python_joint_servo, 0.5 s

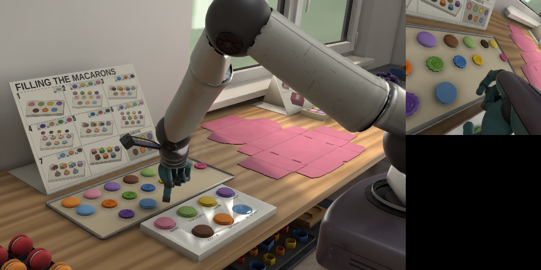R joints -38 62 -38 96 -6 16 78, 597 4 46, -1 0 -100, 63 -78 0, 31, tips 16 15 108, 16 79 108, 6 43 74, -10 40 66, -21 40 59. Torso joints 730. Camera -111 797 599, 57 -74 -34, -77 -63 7
arm.servo_j([-0.666, 1.078, -0.670, 1.669, -0.109, 0.288, 1.364])
arm.gripper.move(0.031)
arm.move_thumb(0.016, 0.015, 0.108)
arm.move_index(0.016, 0.079, 0.108)
arm.move_middle(0.006, 0.043, 0.074)
arm.move_ring(-0.010, 0.040, 0.066)
arm.move_little(-0.021, 0.040, 0.059)
torso.move(0.730)

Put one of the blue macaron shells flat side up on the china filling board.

arm.servo_j([-0.611, 1.201, -0.637, 1.461, -0.083, 0.359, 1.379])
arm.move_little(-0.021, 0.039, 0.059)
